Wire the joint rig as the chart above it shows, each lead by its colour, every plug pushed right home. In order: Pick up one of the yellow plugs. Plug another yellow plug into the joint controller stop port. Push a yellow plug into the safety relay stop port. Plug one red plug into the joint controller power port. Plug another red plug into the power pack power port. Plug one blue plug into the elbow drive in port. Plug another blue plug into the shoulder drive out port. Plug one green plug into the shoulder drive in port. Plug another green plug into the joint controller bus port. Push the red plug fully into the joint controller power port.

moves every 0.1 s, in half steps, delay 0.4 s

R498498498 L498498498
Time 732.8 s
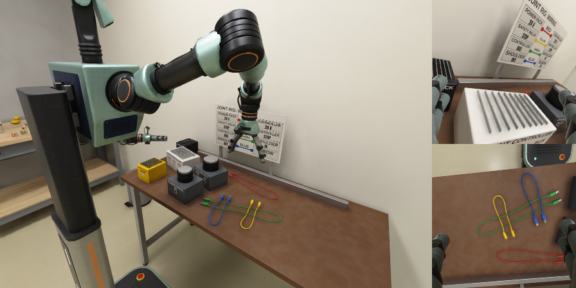C522 R534587440500600500422500563126t500425646i512574647m488574647e513491373 L416628584597507522523464410126t500575645i512426647m488426647e324594506

hold
R494500498502498502500
R490504501504496504500
R484508503506496506500
R480510505506494508500
R474514509511490509500
R469516512513488511500
R463518514517488513500
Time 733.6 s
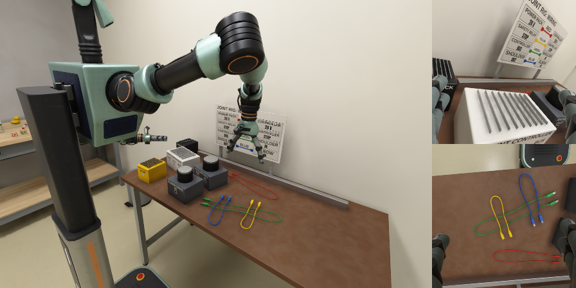C522 R532588441498600502421497562126t500425646i512574647m488574647e514492372 L416628584597507522523463410126t500575645i512426647m488426647e324594506

R457518516519486515500
R453518520521484517500
R449516525525482517500
R443514529529482517500
R440508533533482518500
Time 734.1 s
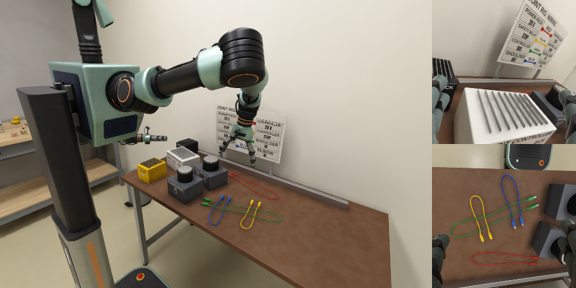C522 R524593445487598513417482552126t500425646i512574647m488574647e515499368 L416628584597507522523463410126t500575645i512426647m488426647e324594506

R442504535535482516500
R442498539539484514500
R442490547545486514500e484580469
R447482553553488511500e485584475
R459472556556492507500e479580477
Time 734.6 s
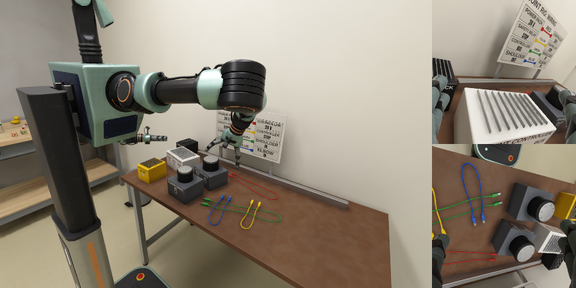C522 R511596453469590532415459532126t500425646i512574647m488574647e515513362 L416628584597507522523464410126t500575645i512426647m488426647e324594506

R469460562560498503500e475586479
R485452563564506499500e471586485
R501446562564514495500e467584490
R519444557562522491500e464584492
R535446548557528487500e460580496
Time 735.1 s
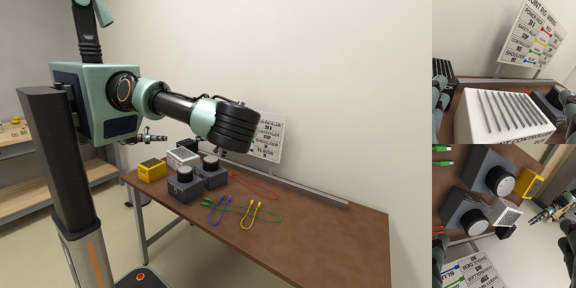C522 R496591469455561565418444496126t500425646i512574647m488574647e511533356 L416627584597507522523464410126t500575645i512426647m488426647e324594506

R548450540551536483500
R560456529545542482500
R565464517537546484500
R571476508529550484500
R572490500519552485500
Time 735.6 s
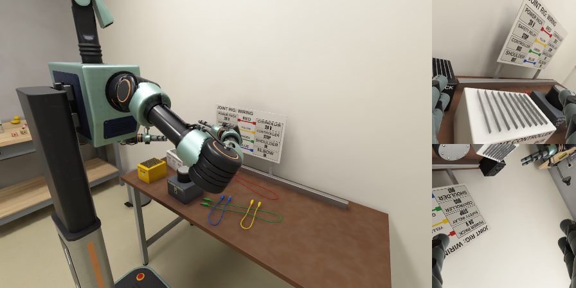C522 R502576486474517595410459483126t500425646i512574647m488574647e502555353 L416628584597507522523463410126t500575645i512426647m488426647e324594506

R570502490511552487500
R565516485504552492500
R557528481496548494500
R549540477488546499500
R539548478482540501500
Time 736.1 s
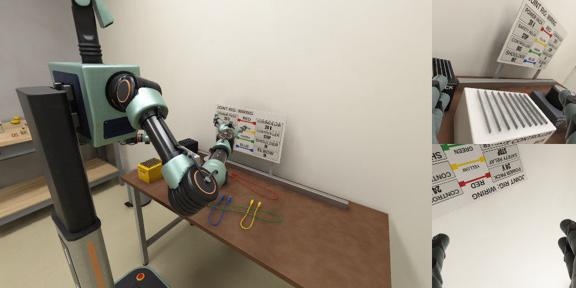C522 R522569490519491598405475517126t500425646i512574647m488574647e490574356 L416628584597507522523464410126t500575645i512426647m488426647e324594506

R529556478478536505500
R519562479476530507500
R507566482472524509500
R497566486471518512500
R487564489471512514500
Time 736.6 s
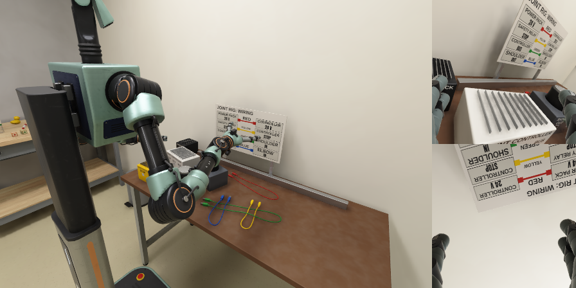C522 R536578485555497584418480553126t500425646i512574647m488574647e474589362 L416628584597507522523464410126t500575645i512426647m488426647e324594506

R482562493473508513500
R476558495475504515500
R470554498477500515500
R468546502479496513500
R466542502481494513500
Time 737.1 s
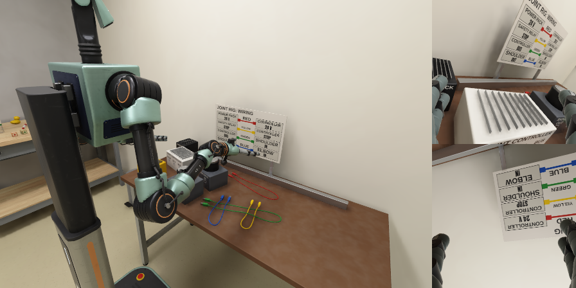C522 R537599480570525567433490573126t500425646i512574647m488574647e460598371 L416628584597507522523463410126t500575645i512426647m488426647e324594506

R466534504483494513500
R468530504485494511500
R472524503489492511500
R476520503490494509500
R482512503492494506500
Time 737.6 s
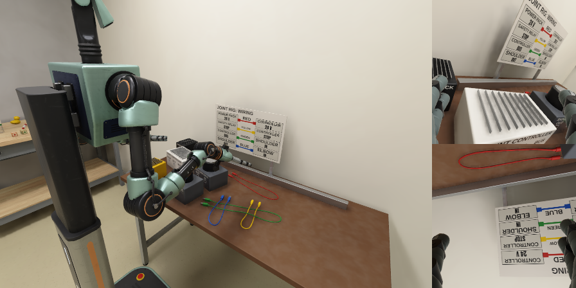C522 R530612481565545561433496574126t500425646i512574647m488574647e449602379 L416628584597507522523463410126t500575645i512426647m488426647e324594506

R486508501494496504500
R490504499
R496502498500498502500
hold
R500498498500500500500
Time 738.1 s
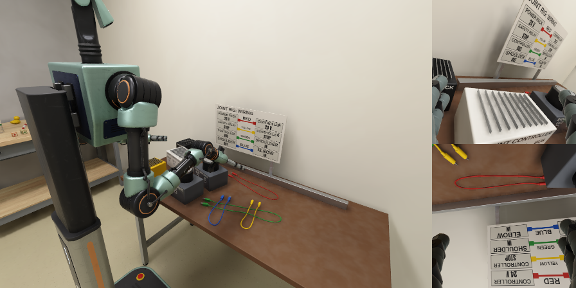C522 R522619482556557559428499570126t500425646i512574647m488574647e444603385 L416628584597507522523463410126t500575645i512426647m488426647e324594506

R500498498
hold
hold
hold
hold
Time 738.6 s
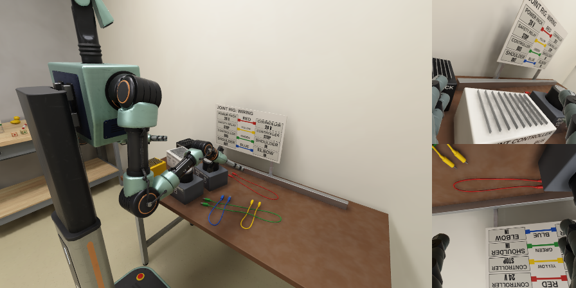C522 R521620483555558559428498569126t500425646i512574647m488574647e443603385 L416628584597507522523463410126t500575645i512426647m488426647e324594506

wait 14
Rt500502500i500499500m500499500 L502482502515498509500t500498500i500502500m500502500
Rt500510500i500490500m500490500 L504466504529496519500t500490500i500510500m500510500
Rt500512500i500488500m500488500 L504466508544494528500t500488500i500512500m500512500
Rt500511500i500489500m500489500 L505472510554494537500t500489500i500511500m500511500
Rt500508499i500490499m500490499 L507476510558496539500t500492500i500511500m500511500
Rt500506500i500489500m500489500 L509482510554498537500t500494500i500511500m500511500
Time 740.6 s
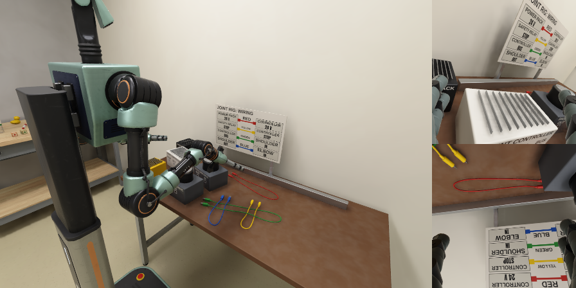C522 R521620483555558559428498569126t500425646i512574647m488574647e443603385 L416626585597509523524468408126t500575646i512426647m488426647e323593506

Rt500505500i500489500m500489500 L507486510548498536500t500495500i500511500m500511500
Rt500506500i500488500m500488500 L507488510544500536500t500494500i500511500m500511500
Rt500507500i500489496m500489496 L506492508542500536500t500493500i500511496m500511496
Rt500508500i500489491m500489491 L506494508542500536500t500492499i500511491m500511491
Rt500508500i500487485m500487485 L506494508542502538500t500492499i500513485m500513485
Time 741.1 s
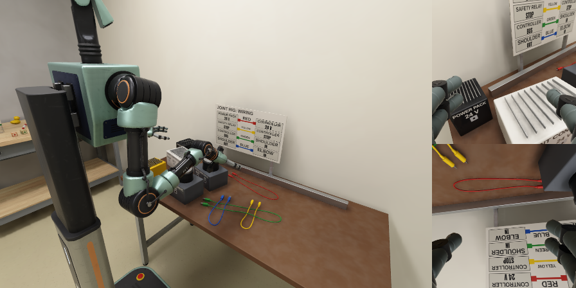C522 R521620483556558559428498569097t500441646i512556647m488556647e443603385 L418620588590525535530522407097t500559646i512445647m488445647e317591505

Rt500509497i500489488m500489488 L506496508542504540500t500491496i500511487m500511487
Rt500509493i500489492m500489492 L507498510544504544500t500491493i500511492m500511492
Rt500509489i500490497m500490497 L507498510545506548500t500491490i500510497m500510497
Rt500512486i500494499m500494499 L507498512545506550500t500488487i500511499m500511499
Rt500511490i500495500m500495500 L509496512547508554500t500489491i500505500m500505500
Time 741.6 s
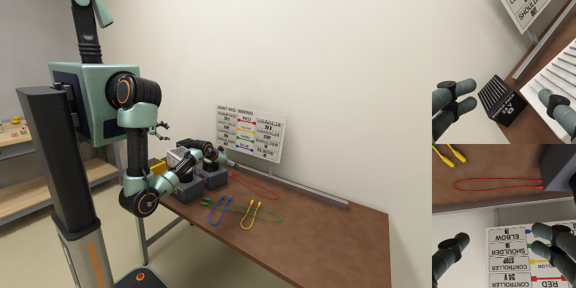C522 R521620483556558559428498569068t500451646i512536638m488536638e443603385 L419619591580537547514565425068t500549645i512463638m488463638e319592504

Rt500509495i500495500m500495500 L509496512545508558500t500491494i500505500m500505500
Rt500506499 L509496512543508556500t500494498
Rt500505500i500497500m500497500 L507498510541508556500t500495500
Rt500507500 L507498510535508552500t500493500
Rt500506498i500498499m500498499 L506498508526506541500t500495499i500501499m500501499
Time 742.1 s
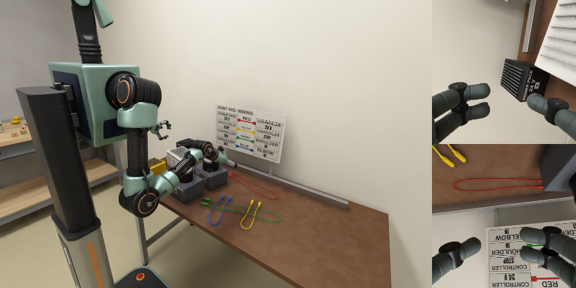C522 R521620483555558559428498569041t500467633i512524631m488524631e443603385 L421619595566546560479587456038t500534633i512478630m488478630e329598501

Rt500503500i500499500m500499500 L504498504520504529500t500497500i500500501m500500501
Rt500502499i500497499m500497499 L500498500511502517500t500498499i500502499m500502499
Rt500506498i500494498m500494498 Lt500495498i500505498m500505498
Rt500501500i500501500m500501500 L498498498500500500500t500499500i500499500m500499500
Lt500500501i500498501m500498501
